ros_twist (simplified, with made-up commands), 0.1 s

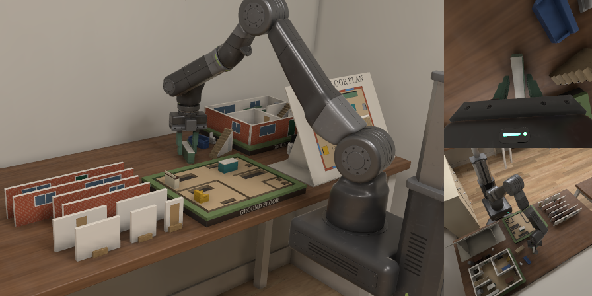R 651 87 828, 0 0 -100, -40 -92 0, 36. Base. Camera -667 1121 1460, 70 -63 -35, -65 -76 6

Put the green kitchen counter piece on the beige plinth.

twist: {linear: {x: 0.000, y: 0.000, z: 0.000}, angular: {x: 0.00, y: 0.00, z: 0.00}}
gripper: {position: 0.015}
cmd_vel: {linear: {x: 0.000, y: 0.000}, angular: {z: 0.00}}
